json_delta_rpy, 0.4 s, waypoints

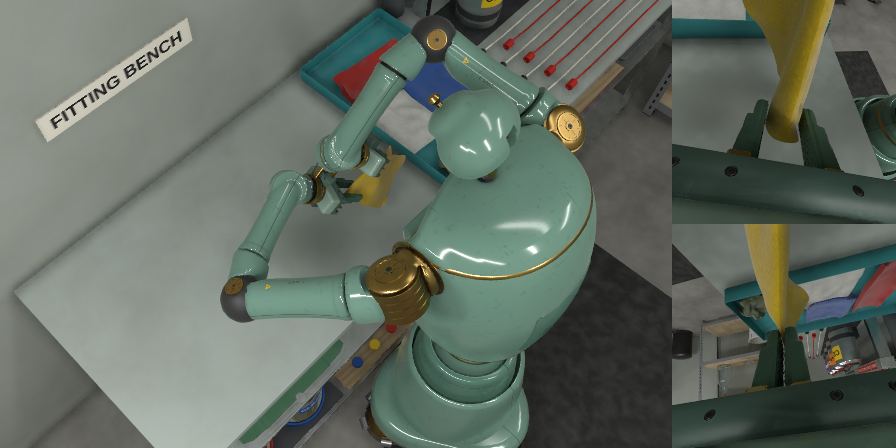R 408 -51 995, 0 -67 -74, 100 0 1, 4. L 429 12 891, -27 -74 -62, -94 34 0, 33. Base. Camera -161 704 2330, 34 -36 -87, -72 -69 1

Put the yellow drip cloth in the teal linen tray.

{"right": {"position": {"x": -0.1, "y": 0.1, "z": 0.0}, "rotation": {"roll": 0.1, "pitch": 0.0, "yaw": 0.0}, "grip": 0.06}, "left": {"position": {"x": -0.6, "y": 0.6, "z": -2.4}, "rotation": {"roll": -0.2, "pitch": -0.1, "yaw": 3.2}, "grip": 0.25}, "base": {"forward": 0.0, "left": 0.1, "turn_left": 0.0}}
